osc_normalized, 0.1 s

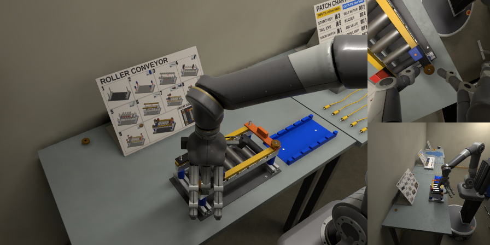R 389 215 956, -3 2 -100, -83 55 4, 42, tips 0 -33 175, 30 123 159, 0 31 178, -30 124 157. Base. Camera -20 523 1635, 64 -38 -67, -52 -85 -1

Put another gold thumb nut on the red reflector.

[0.001, -0.001, 0.075, 0.000, 0.000, 0.000, 0.45, 0.000, 0.000, 0.000, 0.000, 0.000, 0.000, 0.000, 0.000, 0.000, 0.000, 0.000, 0.000, 0.000, 0.000, 0.000]
